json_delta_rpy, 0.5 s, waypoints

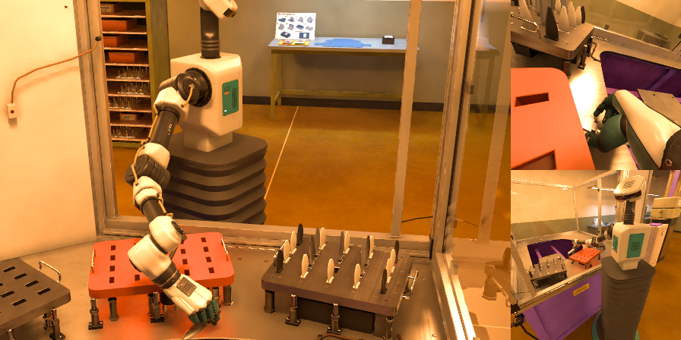R 433 -585 15, -2 32 -95, 100 8 0, 21, tips 16 21 125, 15 72 125, 6 43 74, -10 40 66, -22 39 60. Base. Camera 1279 -1558 879, -54 76 -35, 81 58 0

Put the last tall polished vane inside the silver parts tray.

{"arm": {"position": {"x": -1.8, "y": 0.8, "z": -0.9}, "rotation": {"roll": -0.1, "pitch": 0.0, "yaw": 0.0}, "grip": 0.15, "thumb": {"thumb_x": -1.1, "thumb_y": 4.7, "thumb_z": -0.8}, "index": {"index_x": -1.0, "index_y": -3.0, "index_z": 1.0}, "middle": {"middle_x": -0.1, "middle_y": 0.1, "middle_z": -0.7}, "ring": {"ring_x": 0.0, "ring_y": 0.0, "ring_z": 0.1}, "little": {"little_x": 0.1, "little_y": 0.0, "little_z": 0.1}}, "base": {"forward": 0.0, "left": 0.1, "turn_left": 0.0}}
